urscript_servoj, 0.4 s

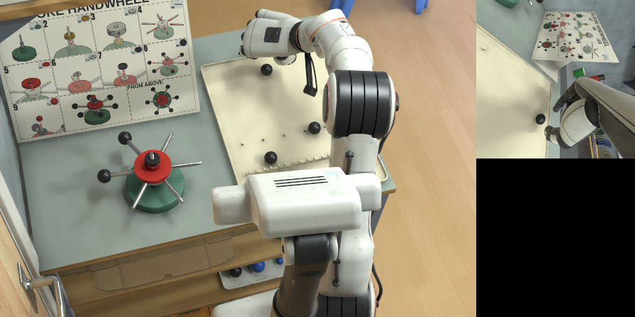R joints 19 27 101 56 40 -150, 735 -112 968, 43 -24 -87, 50 86 1, 23, tips 22 35 176, 22 99 178, 9 62 105, -14 57 94, -30 56 84. Torso joints 540. Base. Camera -352 344 2333, 51 -19 -84, -30 -95 3
servoj([0.3293, 0.4660, 1.7712, 0.9767, 0.7011, -2.6267])
rq_move(211)
set_thumb([0.022, 0.035, 0.176])
set_index([0.022, 0.099, 0.178])
set_middle([0.009, 0.062, 0.105])
set_ring([-0.014, 0.057, 0.094])
set_little([-0.030, 0.056, 0.084])
set_torso([0.540])
set_base([0.000, 0.000, 0.0000])

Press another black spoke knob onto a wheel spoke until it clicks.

servoj([0.3288, 0.4945, 1.7856, 1.0498, 0.6733, -2.7050])
set_index([0.021, 0.097, 0.178])
set_middle([0.009, 0.061, 0.105])
set_little([-0.030, 0.055, 0.085])
set_base([0.000, 0.000, -0.0005])
